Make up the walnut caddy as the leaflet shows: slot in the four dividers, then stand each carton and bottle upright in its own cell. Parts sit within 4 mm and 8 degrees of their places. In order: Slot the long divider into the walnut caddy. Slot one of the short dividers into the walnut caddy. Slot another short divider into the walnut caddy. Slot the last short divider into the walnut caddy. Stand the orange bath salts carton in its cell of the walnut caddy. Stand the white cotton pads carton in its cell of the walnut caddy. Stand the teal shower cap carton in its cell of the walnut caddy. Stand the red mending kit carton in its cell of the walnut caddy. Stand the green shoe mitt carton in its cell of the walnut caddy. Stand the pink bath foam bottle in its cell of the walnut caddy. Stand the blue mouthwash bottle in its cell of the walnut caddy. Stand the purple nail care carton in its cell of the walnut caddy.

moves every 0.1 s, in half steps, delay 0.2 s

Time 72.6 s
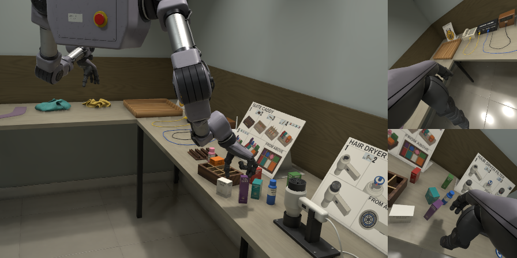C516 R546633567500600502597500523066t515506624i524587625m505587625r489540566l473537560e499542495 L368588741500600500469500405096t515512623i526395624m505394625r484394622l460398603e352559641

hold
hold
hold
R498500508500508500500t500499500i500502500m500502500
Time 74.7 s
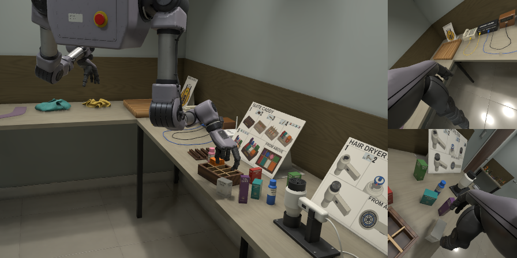C516 R537635596500600500573500431068t515505624i524589625m505589625r489540566l473537560e480574543 L368587742500600500469500405096t515512623i526395624m505394625r484394622l460398603e352559642

R502558499500504500500
R500572500
R501570502
R500556500
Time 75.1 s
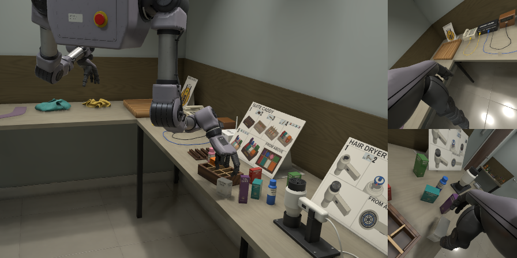C516 R537643596500600500572500430068t515505624i524589625m505589625r489540566l473537560e480574545 L368587742500600500469500405096t515512623i526395624m505394625r484394622l460398603e352559642

R500536500
R500518500
hold
hold
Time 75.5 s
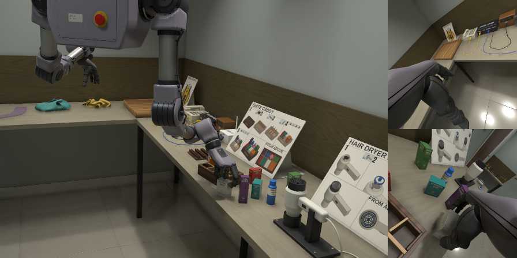C516 R537654596500600500572500430068t515505624i524589625m505589625r489540566l473537560e480575549 L368587742500600500469500405096t515512623i526395624m505394625r484394622l460398603e352559642

hold
Rt500503500i500497500m500498500
Rt500506500i499494500m500495500
hold
Rt500506500i499494500m500495500
Rt500505500i499495500m500495500
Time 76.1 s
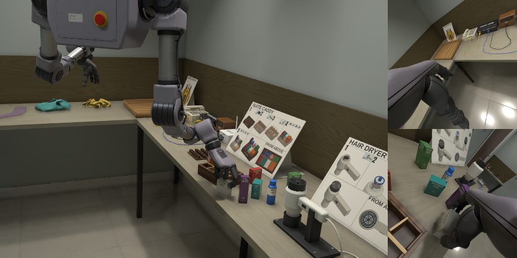C516 R537654596500600500572500430061t515509624i524585625m505586625r489540566l473537560e480575549 L368587742500600500469500405096t515512623i526395624m505394625r484394622l460398603e352559642

Rt500504500i500495500m500495500
Rt500504500i500495500m500495500
Rt500499500i500501500m500495500
Rt501505500i500498500m500497499
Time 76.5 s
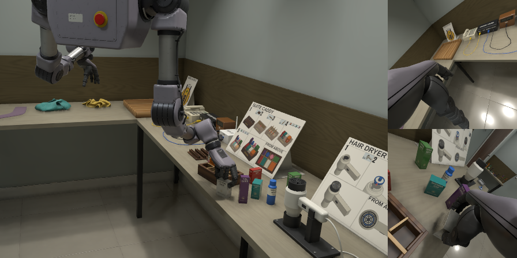C516 R537654596500600500572500430051t515513624i523579625m505579625r489540566l473537560e480575549 L368587742500600500469500405096t515512623i526395624m505394625r484394622l460398603e352559642

Rt502521497i499491499m500492498r500500498l500500498
Rt503535492i499484498m500486496r500500497
R500496500t503537490i499482497m500483495l500500497
R500490500t503537489i498479496m500481494r500500497
R500482500m500480494r500500497l500500498
